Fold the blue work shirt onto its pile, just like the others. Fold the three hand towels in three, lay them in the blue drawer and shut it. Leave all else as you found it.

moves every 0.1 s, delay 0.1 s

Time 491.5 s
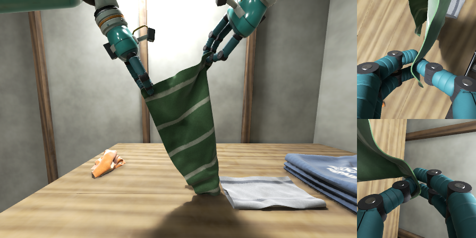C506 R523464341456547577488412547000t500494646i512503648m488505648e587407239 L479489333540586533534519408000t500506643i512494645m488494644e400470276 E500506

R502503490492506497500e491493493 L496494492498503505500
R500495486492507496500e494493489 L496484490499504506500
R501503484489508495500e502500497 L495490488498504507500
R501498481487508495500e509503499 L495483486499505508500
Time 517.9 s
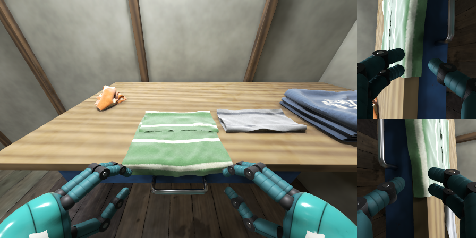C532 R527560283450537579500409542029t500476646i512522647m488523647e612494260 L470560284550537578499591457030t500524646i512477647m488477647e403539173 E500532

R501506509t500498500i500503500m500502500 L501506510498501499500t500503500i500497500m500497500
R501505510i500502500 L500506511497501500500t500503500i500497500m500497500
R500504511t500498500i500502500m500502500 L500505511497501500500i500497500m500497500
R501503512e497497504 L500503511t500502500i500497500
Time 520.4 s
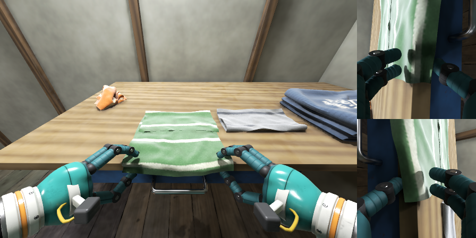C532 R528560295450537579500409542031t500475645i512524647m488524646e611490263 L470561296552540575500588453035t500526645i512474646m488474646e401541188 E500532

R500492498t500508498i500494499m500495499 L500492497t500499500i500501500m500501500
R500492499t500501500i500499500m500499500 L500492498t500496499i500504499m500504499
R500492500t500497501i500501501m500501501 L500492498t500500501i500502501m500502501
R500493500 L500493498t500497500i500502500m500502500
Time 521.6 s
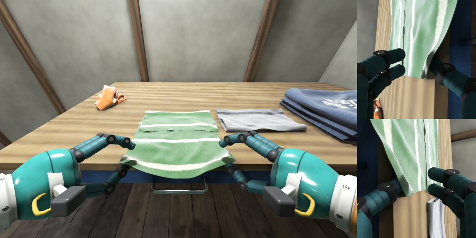C532 R528551295450537579500409542027t500477645i512522647m488522646e613483263 L470552295552540575500588453028t500523646i512478646m488478647e400541188 E500532

hold
R500501500t500501500i500499500m500499500 L501502500t500498499m500502499
R499503500t500504499i500496499m500497499 L502504500t500495499i500503500m500505499
R499505500t500504500i500495500m500495500 L502505500t500495500i500504501m500505500
R499505499t500508500i500492500m500492500 L501505500t500492500i500508500m500508500
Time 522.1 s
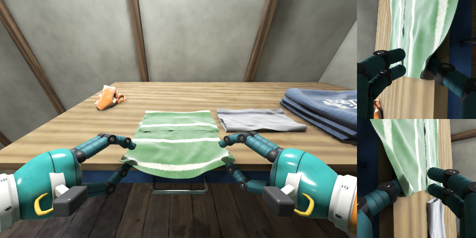C532 R527552295450537579500409542025t500478645i512521646m488521646e613484263 L471552295552540575500588453025t500521645i512479646m488480646e400541188 E500532

R500504498t500501500i500499500m500499500 L501505499t500496500i500506500m500504500
R500504498t500505499i500496499m500497499 L501504499t500496500i500505500m500505500
Rt500504500i500495500m500496500 L500503499t500496500i500505500m500505500
R500502500t500503501i500496501m500496501 Li500505500
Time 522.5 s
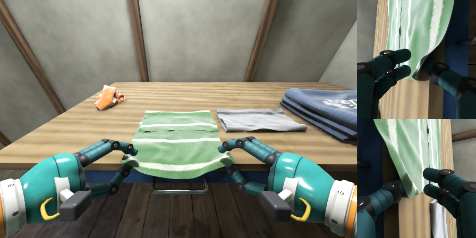C532 R527554295450537579500409542016t500483645i512516646m488517646e613485263 L471554294552540575500588453012t500515645i512486646m488486646e401541188 E500532

Rt500503501i500497501m500497501 Lt500496500i500505500m500505500
R500500500t500504500i500495500m500496500 Lt500496500i500505500m500505500
Rt500505500i500494500m500495500 Lt500496500i500505500m500505500
Rt500505500i500494500m500495500 Lt500496500i500505500m500505500
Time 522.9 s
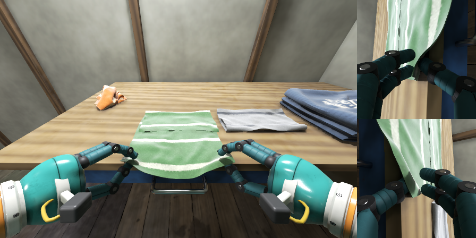C532 R527554295450537579500409542007t500488645i512511647m488512647e613486263 L471555294552540575500588453002t500510645i512491647m488492647e401541187 E500532

Rt500504500i500495500m500495500 Lt500496500i500505500m500505500
Rt500505500i500494500m500495500 Lt500496500i500505500m500505500
Rt500505500i500494500m500494500 Lt500495500i500506500m500506500
Rt500506499i500494499m500493499 Lt500496498i500504498m500504498
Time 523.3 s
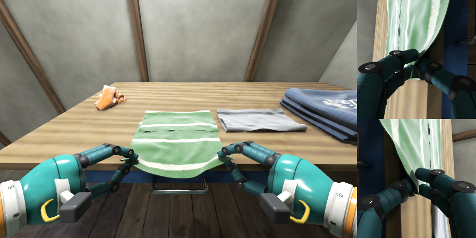C532 R527554295450537579500409542000t500492646i512506648m488508647e613486263 L471555294552540575500588453000t500508646i512495648m488495648e401541187 E500532

Rt500504498i500496498m500496498 Lt500490496i500508496m500509496
Rt500510496i500491496m500492497 Lt500484493i500513494m500513494
Rt500514493i500487494m500489495 Lt500483492i500514494m500514494
Rt500517492i500485493m500487494
Lm500514493
R500496500499500501500 L500496500498500500500
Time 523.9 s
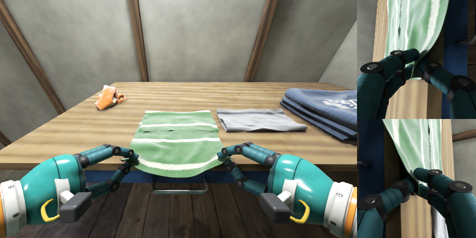C532 R527554295450537579500409542000t500493646i512504648m488504647e613486263 L471555294552540575500588453000t500508647i512495648m488496648e401541187 E500532

R500491500497500501500 L500491501497499501500
R501486502494500500500e502479502 L500485503496499501500
R501483503492500500500e502472503 L500482505494499501500
R500482505491500500500 L500481507493499501500
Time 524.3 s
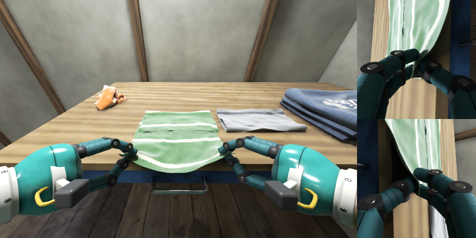C532 R528550295450541576501412548000t500493646i512504648m488504647e614481263 L471550295551544574500586449000t500508647i512495648m488496648e401542190 E500532

R500482507491500500500 L500481508493499501500e504504526
R501481510491500500500 L500481510492499500500e504503531
R501482512491500500500 L500482513491499500500e501500536
R500484514491500499500 L500483515492500500500e500497540
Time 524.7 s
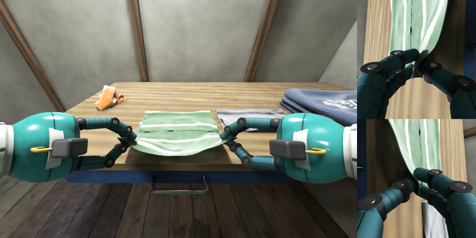C532 R528542299450551570501420559000t500494646i512504648m488504647e615467263 L471542299550553569500579439000t500508647i512495648m488496648e403543202 E500532

R499485515491500499500 L499485516492500500500e500495540
R500486516490500500500 L499487516490500501500e501494541
R500484518490500500500 L499485517490500501500
R500487518490500499500 L500487517491500500500
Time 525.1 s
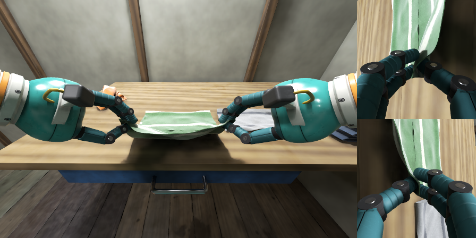C532 R528535305450561562501429570000t500494646i512505648m488504647e614454263 L471535306549562561500570429000t500508647i512495648m488496648e403541219 E500532

R500490518490500499500 L500490519490499500500
R500491519490501500500 L500491520490499500500
R501492520490501500500 L500492520490500500500e507488533
R500494521490500499500 L500494520490500500500e508488530
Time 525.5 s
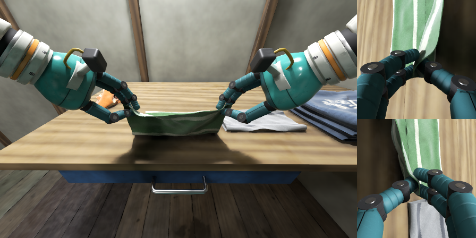C532 R528531313451570552501440580000t500494646i512505648m488504647e610442263 L471531314549571552500559419000t500508647i512495648m488496648e404536236 E500532

R500495521490500499500 L500495521491500501500e507486529
R500496521491500500500 L499497521491500501500e507485527
R500499521491500500500 L499499521491500500500e508485525
R501501521491500499500 L500500521491500500500e508486523
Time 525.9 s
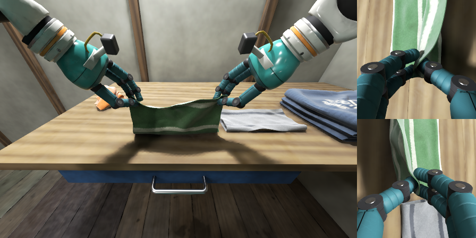C532 R528529322451577541501453588000t500494646i512505648m488504647e599431267 L471530323548578540500546411000t500508647i512496648m488496648e408530249 E500532

R500502522491500499500 L500502521491499500500e509486521
R500504521491501499500e466496512 L499505521491499500500e509486519
R500506521491501499500e476505512 L500506521492500501500e509486518
R501508519492500499500 L500508520492500501500e509487517
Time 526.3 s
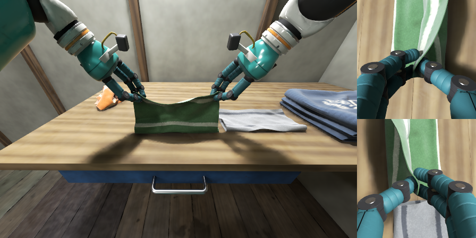C532 R528531331452582531501465594000t500494646i512505648m488504647e583425272 L470531332548583530500534406000t500508647i512496648m488496648e412524258 E500532

R501510518493500500500 L500509519493500500500e509489515
R500511517494500500500e488517512 L499511518494500500500
R500512517494500500500e490520512 L499513516494500501500
R500514516494500500500e489522511 L500514515494499501500
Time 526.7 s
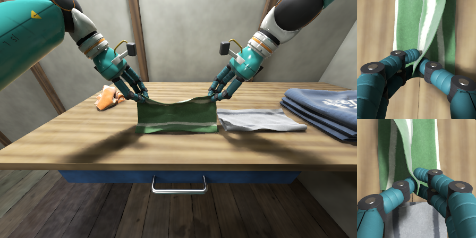C532 R528535339452585521500476597000t500494646i512505648m488503647e576431277 L470536340547586520500523403000t500508647i512496648m488496648e416518265 E500532

R500515515494501499500e489523511 L500515515494499500500
R500516514495500499500e489524510 L499516514495500500500
R500518512495500500500 L499518512495500501500
R500518511496500500500 L500517510496500501500
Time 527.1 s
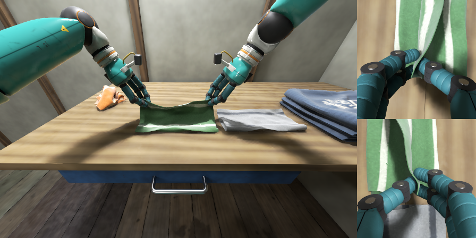C532 R528542345453587513500485599000t500494646i512505648m488503647e571441282 L470543346547587512500514401000t500508647i512496648m488496648e420514270 E500532

R500519509496501499500 L500518508497500501500
R500516506 L499516505497499501500
R500511504499500500500 L499510503
R500506501 L500506501
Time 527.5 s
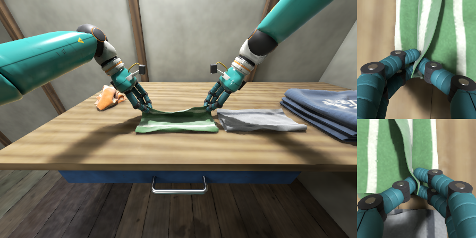C532 R528549349453588509501490599000t500494646i512505648m488503647e567452285 L470550349546589508500508400000t500508647i512496648m488496648e424511273 E500532

hold
hold
hold
hold
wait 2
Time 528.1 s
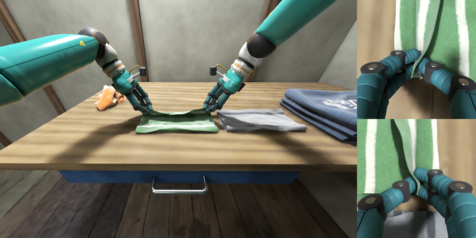C532 R528551349453588509501490600000t500494646i512505648m488503647e567454285 L470551349546589508500509400000t500508647i512496648m488496648e424511273 E500532

R500500500499500500500
hold
hold
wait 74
R501501502499500499500 L499500502499500500500
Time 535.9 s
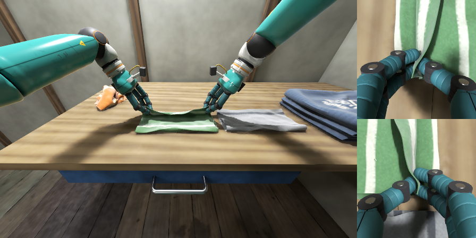C532 R528551349453588508501491600000t500494646i512505648m488503647e566454285 L470551349546589508500509400000t500508647i512496648m488496648e424511273 E500532

R501501504498500499500 L499501504498500501500
R501502506497500499500 L500501507497501501500
R502503507496500499500 L499501508497501501500
R502504508496500499500 L498501508496500501500
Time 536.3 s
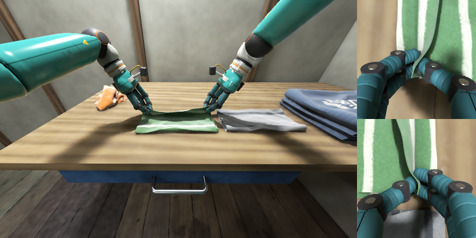C532 R529551350454589506500494600000t500494646i512505648m488503647e565457286 L470552351545589505500506400000t500508647i512496648m488496648e426507275 E500532

R502504507496500499500 L498501507496500501500
R502502506497500499500 L499501506
R501501504498500499500 L500501504499500501500
hold
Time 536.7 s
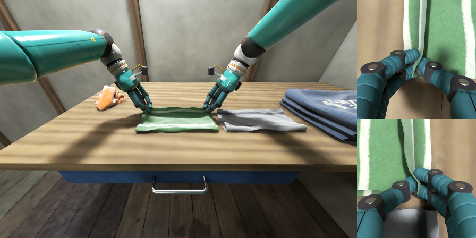C532 R530552353456590501500500600000t500494646i512505648m488503647e562466287 L469552354544590501499501400000t500508647i512496648m488496648e431500280 E500532

hold
hold
L499500500
hold
L499500501
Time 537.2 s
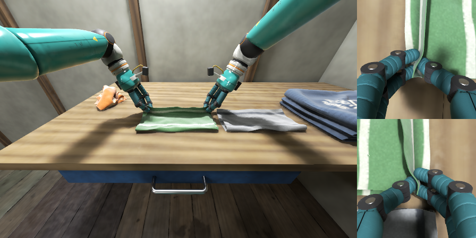C532 R530552354456590500500500600000t500494646i512505648m488503647e561468287 L469552354543590500499500400000t500508647i512496648m488496648e432499280 E500532

hold
hold
L499500500
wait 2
R501500502t500513493i500488494m500492495 L500500502t500485492i500512494m500512494
R501500504t500507496i500493496m500496497 L500500503t500491495i500506496m500506496
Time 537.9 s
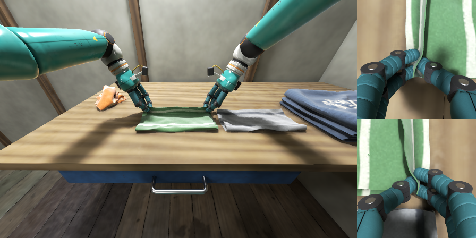C532 R530552354456590500500500600000t500494646i512505648m488503647e561468287 L469552354544590500499500400000t500508647i512496648m488496648e432498280 E500532

R501501505t500493499i500507498m500509500 L500500505499500500500t500505498i500493498m500492498
R501500505t500497499i500502498m500504500 L500500506t500500499i500497499m500497499
R501500504t500489500i500511499m500512501 L501499505t500509500i500489500m500488500
Rt500485500i500515500m500515500 L500500503t500514500i500485500m500485500e501490504
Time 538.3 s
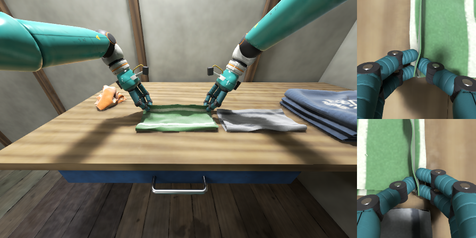C532 R530553356456590500500500600000t500491645i512508646m488508646e560472286 L469552356544590499500500400000t500510645i512493646m488493646e435493283 E500532

Rt500487500i500513500m500513500 Lt500513500i500487500m500487500e497494502
Rt500493500
Rm500503500
hold
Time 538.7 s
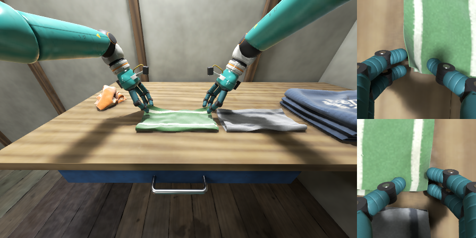C532 R530552356456590500500500600027t500477645i512521646m488521646e560473286 L469552357543590499499500400026t500522645i512479646m488479646e435490284 E500532

hold
hold
hold
L501500500
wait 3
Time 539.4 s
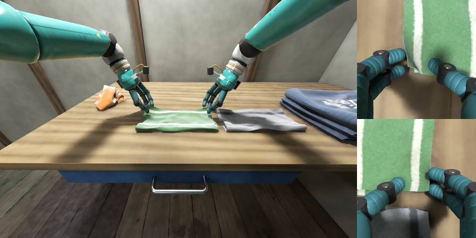C532 R530552356456590500500500600028t500477645i512522646m488522646e560473286 L469552357544590499499500400028t500523645i512478646m488478647e436490284 E500532

R501497506502500500500 L498497504502500500500
R502493511504500500500 L496493509505499500500e492495500
R502490511506500500500 L494488509506499500500e481499498
R502486508507500500500e514469502 L492485506507500500500
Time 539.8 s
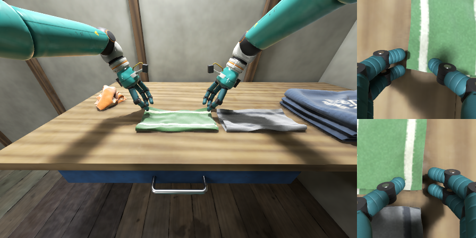C532 R531551359456590503500496600028t500477645i512522646m488522646e559475286 L468550360543590504500505400028t500523645i512478646m488478647e434490284 E500532

R502483503508500499500e520460501 L492485502507500500500
R501481500508500499500 L493482500507500501500
R501477498508501499500 L493478499508500501500
R501481494506501499500 L493482495507500501500
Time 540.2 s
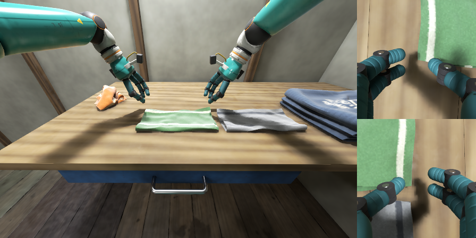C532 R531543361457589514500484599028t500477645i512522646m488522646e566460286 L465542361542590514500516401028t500523645i512478646m488478647e422493281 E500532

R500478493507500499500 L493479493507500501500
R500477492507500499500 L493477491507500501500
R501481491505500499500 L494481491505500500500
R500487493503500499500 L496488493503500500500
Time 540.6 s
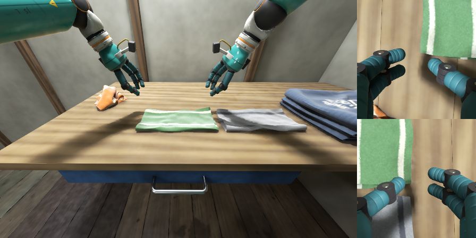C532 R531533358459588524501474597028t500477645i512522646m488522646e571444283 L462533358541588524500526403028t500523645i512478646m488478647e411495277 E500532

R500493497 L499494496
R500498499 L500498499
hold
hold
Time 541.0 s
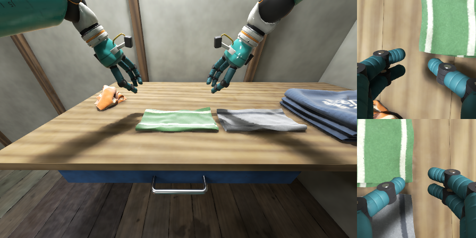C532 R531531356459588525501472596028t500477645i512522646m488522646e572439281 L461530356541588525500528404028t500523645i512478646m488478647e407495275 E500532

hold
R500500500
B500501500
B501504500
B502508500
